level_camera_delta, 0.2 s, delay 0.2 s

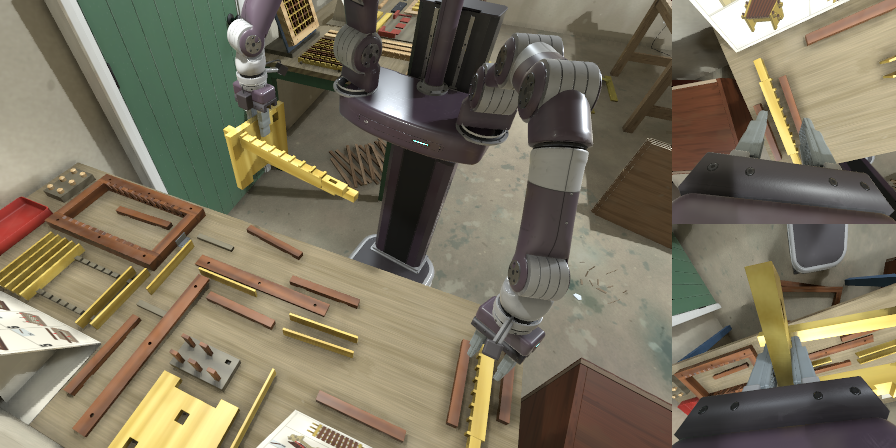R -190 525 795, -1 100 0, 84 1 -55, 22. L 292 641 235, -4 98 -19, -59 13 80, 46. Base. Camera 845, 1 75 66, 100 -2 0

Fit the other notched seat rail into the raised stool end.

R501499499499500499478 L549588516520447502500 B500500500
